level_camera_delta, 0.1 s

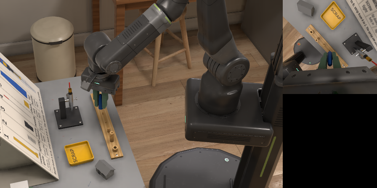R -79 1064 1079, 0 100 0, -95 0 32, 15. Camera 1991, 3 69 73, 100 -5 0

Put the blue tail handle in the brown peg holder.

R515524492500547500485
